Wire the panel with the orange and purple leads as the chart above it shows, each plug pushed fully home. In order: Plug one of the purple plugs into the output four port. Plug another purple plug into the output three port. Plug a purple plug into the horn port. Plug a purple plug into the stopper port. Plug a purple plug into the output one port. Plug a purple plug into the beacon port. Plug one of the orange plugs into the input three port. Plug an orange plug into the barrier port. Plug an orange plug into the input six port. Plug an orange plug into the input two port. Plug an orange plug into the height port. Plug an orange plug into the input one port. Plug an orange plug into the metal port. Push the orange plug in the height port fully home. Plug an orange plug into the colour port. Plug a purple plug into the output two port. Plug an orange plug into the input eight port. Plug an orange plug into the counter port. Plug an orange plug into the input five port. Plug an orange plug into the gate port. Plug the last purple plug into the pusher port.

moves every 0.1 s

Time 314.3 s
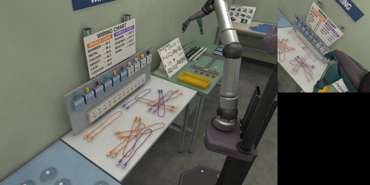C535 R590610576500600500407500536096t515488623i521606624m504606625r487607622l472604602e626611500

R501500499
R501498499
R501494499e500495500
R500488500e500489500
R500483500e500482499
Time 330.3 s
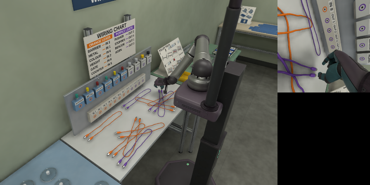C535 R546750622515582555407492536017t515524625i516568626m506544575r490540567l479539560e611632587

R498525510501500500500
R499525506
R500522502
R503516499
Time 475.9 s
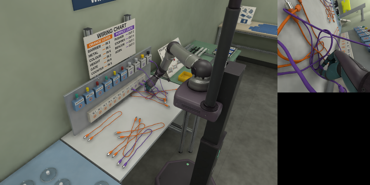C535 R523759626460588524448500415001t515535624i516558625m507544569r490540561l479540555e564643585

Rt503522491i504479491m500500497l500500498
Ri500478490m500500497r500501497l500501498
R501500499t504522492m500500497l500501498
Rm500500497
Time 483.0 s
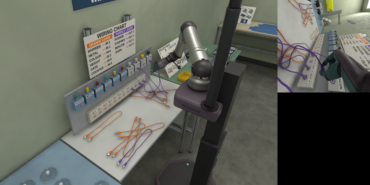C535 R535710628437572529441480422002t514534625i517558626m507545563r490542556l478542551e584607583

R483478520
R478488521e493509503
R476496520
R478499516
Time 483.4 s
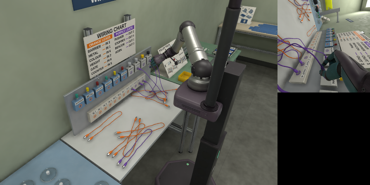C535 R528704635437572529440479423002t514534625i517558626m507545563r490542556l478542551e582608583

R482500512
R489500507
R494499503
R497498500
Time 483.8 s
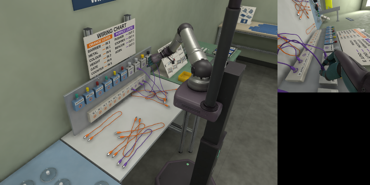C535 R523705639437572529440479423002t514534625i517558626m507545563r490542556l478542551e580611584

hold
hold
R500499498
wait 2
R498499499499500499500
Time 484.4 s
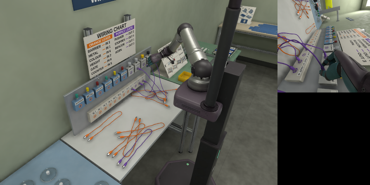C535 R523704639437572529440479423002t514534625i517558626m507545563r490542556l478542551e579611584

R496499500498500498500
R495498502
R495498503
R494498504
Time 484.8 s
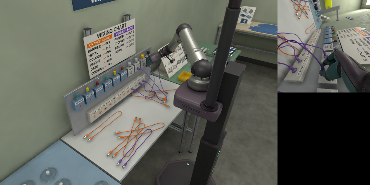C535 R521704640438573528440479423002t514534625i517558626m507545563r490542556l478542551e578612584

R494498504
R494498504
R494497504t502518494i502483493r500501500
R494498504t502520493i503480492
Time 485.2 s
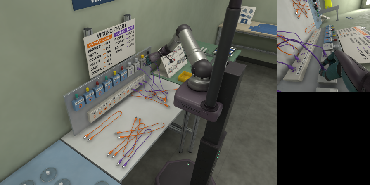C535 R520704641438574528440479423002t514534625i516557626m507545563r490542556l478542551e577613584

R494499504t503523491i504477490
R493499504t503526490i504475489
R492498502t503529488i503472486
R492497504t503531486i506470485
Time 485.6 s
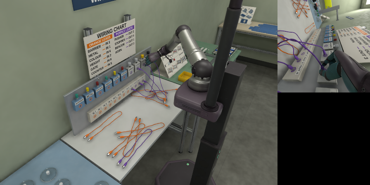C535 R519704641439574528440479423001t515535624i516557626m507545563r490543556l478542551e576614584

R494497504
R495498504
R496499504
R495499503
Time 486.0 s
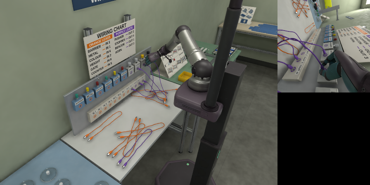C535 R518704642439574527440479423001t515535624i517557626m507545563r490543556l478542551e576615584

R495499502
R497498500
R499498499
R499498499
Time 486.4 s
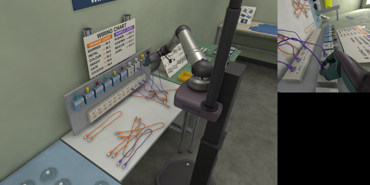C535 R518704642438574528440479423001t515535624i517557626m507545563r490543556l478542551e576614584

R499498499
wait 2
Rt501523491i504476489
Rt500508498i501492498
R497498500t500499500i500501500
Rt500497500i500503500
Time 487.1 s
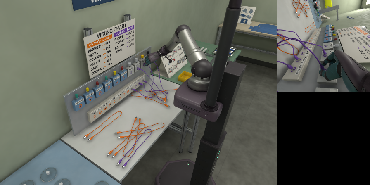C535 R518704642438574528440479423004t515533625i516559626m507545563r490543556l478542551e576614584

Rt500495499i500505499
Rt500494499i499508499m500498503r500499502l501498502
R501498498i499506500m500499507r500498506l500499503
Rt500499500i499503500m500500506r500499504l501498505
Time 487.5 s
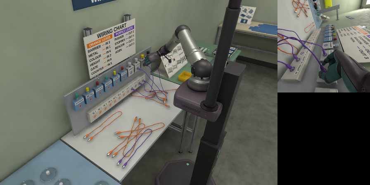C535 R518704642438573528440479423013t515527624i516566626m507543568r490541560l478541554e576614584

Ri499499500m500500503r500499503l500499503
R501499498m500500502r500500502
R503498497m500500502l500500502
R509492493r500500502
R517485488m499500502r500500502
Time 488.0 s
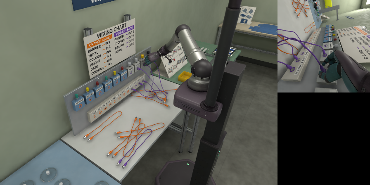C535 R519703641438573528440479423011t515528624i515565625m507544571r490541563l478540557e576613584

R529479479m499500502r500500502l500500502
R539477470m500500502r500500502e520461486
R550480461m500500502e525458483
R552486454499501499500m500500502l501500501e525460481
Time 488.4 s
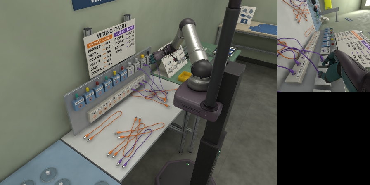C535 R531696633438573529440479423011t515528624i515565625m506543573r490541565l478540559e583600580

R532495446497505496500r500499501e511460478
R504503441494509492500e495461474
R473510438492513489500e479465473
R454514439490515487500e470471473
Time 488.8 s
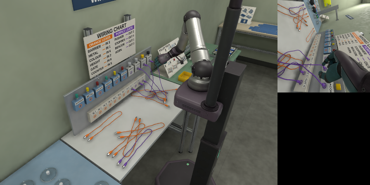C535 R536697615446579530431480430011t515528624i515565625m506543574r490540566l479539560e583587571

R445514440489517487500
R443513442488517488500
R444513443488518489500
R445514445487518490500
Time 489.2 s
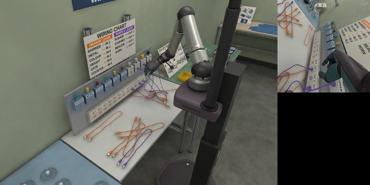C535 R518702595465589528416483448011t515528624i515565625m506543574r490540566l479539560e572580563

R444515446487518491500
R442514447486517492500
R442515447486518493500
R442515447485518493500
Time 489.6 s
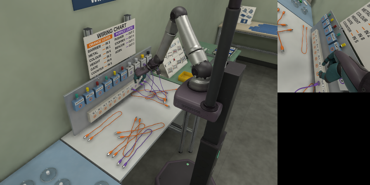C535 R498708576480596518406486470011t515528624i515565625m506543574r490540566l479539560e560580557

R442517447485518494500
R442518447484518495500
R443518448484518497500
R445516450484519498500
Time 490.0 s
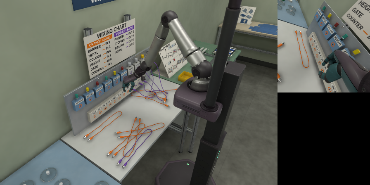C535 R479714558489599503401489493011t515528624i515565625m506543574r490540566l479539560e546585553

R446514451484519499500
R447513451484519500500
R447514450484519501500
R447515449484519502500
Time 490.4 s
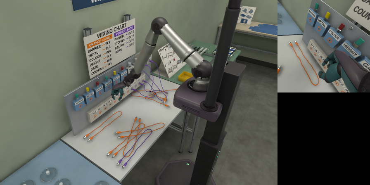C535 R460720540489598486402492518011t515528624i515565625m506543574r490540566l479539560e531592544

R447516449484520502500
R447516449484520503500
R448517450484520505500
R449517451485519506500
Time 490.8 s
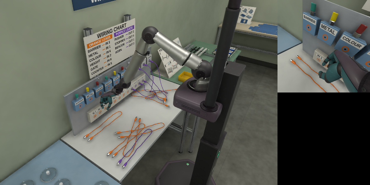C535 R441725521482594470409495541011t515528624i515565625m506543574r490540566l479539560e518601530

R450518452486520507500
R451518452486519507500
R457521455488518507500
R465525462491516506500
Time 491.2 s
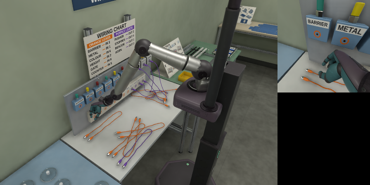C535 R424732504468586461421498561011t515528624i515565625m506543574r490540566l479539560e509614514

R476530474494513505500
R486532484497510504500
R494532493499507502500
R499528498500505501500
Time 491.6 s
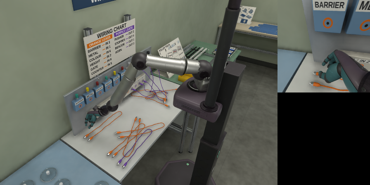C535 R416743497459582461429499571011t515528624i515565625m506543574r490540566l479539560e505627502

R501518499500503501500
hold
R502501500
hold
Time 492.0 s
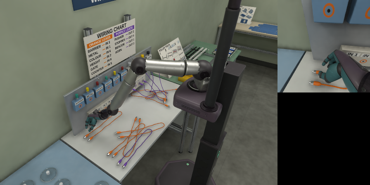C535 R416748497457582462431498573011t515528624i515565625m506543574r490540566l479539560e504632500

hold
hold
hold
R502499502
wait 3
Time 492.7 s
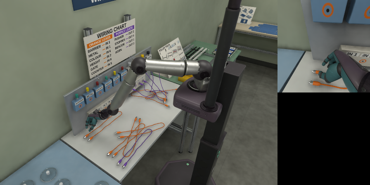C535 R416748497457582462431498573011t515528624i515565625m506543574r490540566l479539560e504632501

hold
R498507497500501500500
R494516494
R492526492e499533482
R492529493
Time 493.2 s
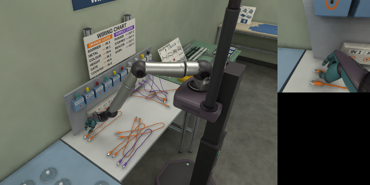C535 R414752495457582462432498573011t515528624i515565625m506543574r490540566l479539560e504637498

R495527496
R497523499500501500500
R500514501
R501507501
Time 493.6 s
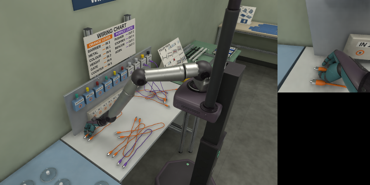C535 R412760495457582462432498574010t516529624i515565625m506543574r490540566l479539560e504647495

hold
hold
Rt498500501
Rt497500501i500501500
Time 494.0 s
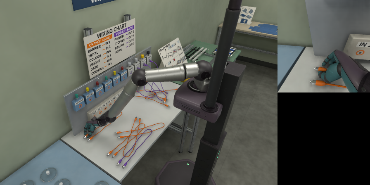C535 R412760495457582462433498574010t517528624i515564625m506543574r490540566l479539560e504647495

Rt498504500i500496500
Rt498505500
Rt498506500
Ri501495500
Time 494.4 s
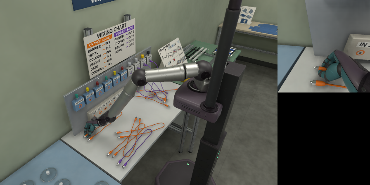C535 R412760495457582462433498574006t518531625i515561625m506543574r490540566l479539560e504647495

Rt497506499
Rt497503499i500498500
Rt498512496i501491497m500500499r500500499l500500499
Rt500521493i503482493m500500497r500500497l500500497
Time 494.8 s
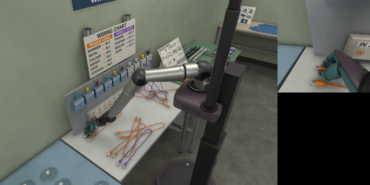C535 R412760495456582462433498574003t518533625i516559626m506543574r490540566l479539559e504647495

R504502499t500527489i504476489
R504492499m500500497r500500497
R504480499i504475489m500500497r500500497l501501498
R506463500499502501500t500521492i502478491m500500497l501501498
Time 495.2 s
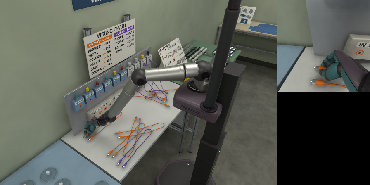C535 R413759494457582462433498574000t516535624i517558625m506543570r490540562l479540556e504645495

R510452503497505502500t502514495i501486494m500500497r500500497l501501498
R520452510494514504500t503512496i502489496m500500497r500500497l500500498
R530457517490523506500t503515495i502487495m500500497l500500498
R540465524487531508500t503518494i503485494m500500497r500501497l500500498
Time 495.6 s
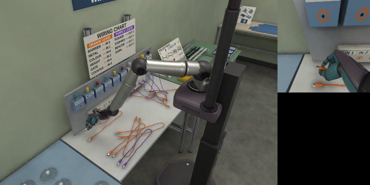C535 R417743497449578464443501582002t517534625i516558625m506544566r490540559l479540554e505628495

R544470528486536509500t502520493i503482493m500500497l500501498
R547476531487539508500t503523491i504480492m500501498
R548481531489541507500t503525490i504478491m500501498r500501499l500501499
R548487531491541504500t503526489i504477489
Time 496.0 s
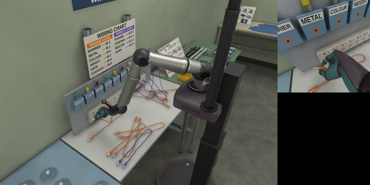C535 R431734508429567480483511598001t517535624i519558625m506544563r490541557l478542552e507616496

R547492530491541501500i501476489r500502499
R546498531490540497500i505477489
R546503531489538493500
R542508531487535490500
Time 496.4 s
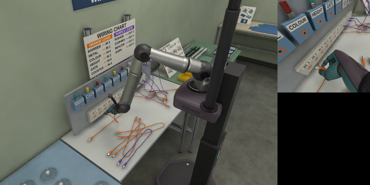C535 R447732519427568507529522593001t518535624i516558625m506545563r490543556l478542551e509612500

R536511531487531490500
R523514530488525492500
R510516529490519494500
R496517526493512496500t502523491i504481492
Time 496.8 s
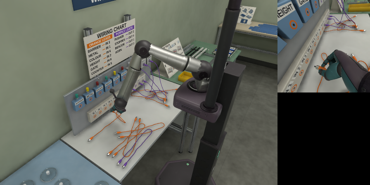C535 R456737530438576518558529576001t518535624i516557625m506545563r490543556l478542551e509612512

R487516524496507498500t501515495i502488496r499501499l500500499
R484515518t501512496i501491497
R486513514i498490496
R491508509
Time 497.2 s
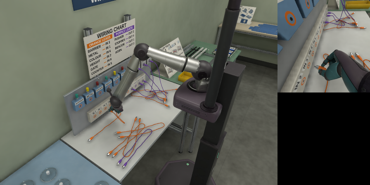C535 R451743537441578519564531571002t518535624i516559625m506545563r490543555l478542550e508619518

R494502507e498506501
Re498502498
R499499503
hold
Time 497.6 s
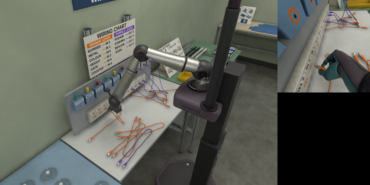C535 R449743539441578519564531571002t519535624i516559625m506545563r490543555l478542550e507621518

hold
hold
hold
R500498502501497501500
R499498503501494501500
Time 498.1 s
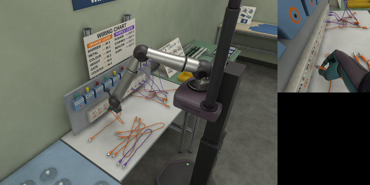C535 R449744539440578519563531571002t519535624i516559625m506545563r490543555l478542550e507621518

R498498504501491501500
R499499504500492501500
R498499505500494501500
R497499505
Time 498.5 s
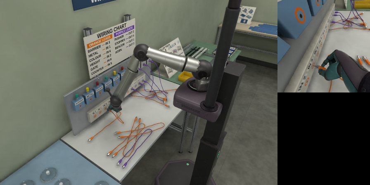C535 R448743540438577514556531577002t519535624i516559625m506545563r490543555l478542550e508620518

R495498505
R494498505
R494498505
R494497505t500514495i502486495
